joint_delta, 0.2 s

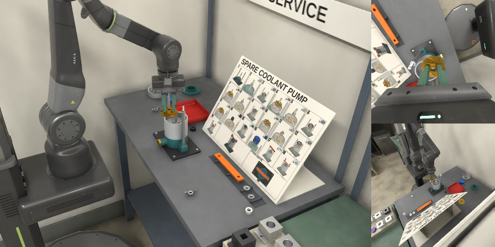R joints -7 18 105 0 57 -63, 424 -25 190, 0 0 -100, -94 35 0, 20. Torso joints 466. Base. Camera -43 -1059 873, 38 74 -55, 89 -46 0

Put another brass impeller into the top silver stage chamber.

R473529455504515526480
